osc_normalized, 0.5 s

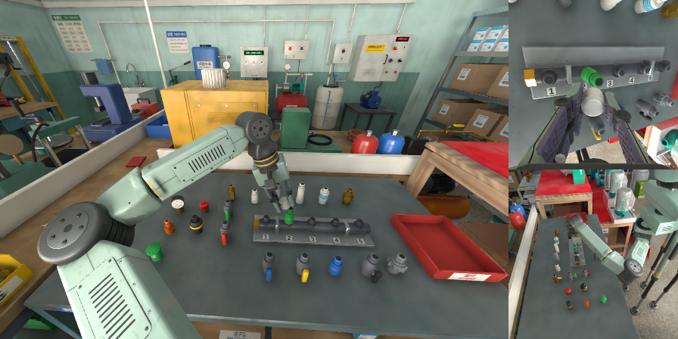R 656 -80 141, 0 -37 -93, -4 -93 37, 27. Base. Camera 245 1 516, 84 1 -54, 2 -100 0

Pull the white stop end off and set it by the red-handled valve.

[-0.363, 0.514, -0.025, 0.321, 0.011, -0.005, 0.74, 0.000, 0.000, 0.000]
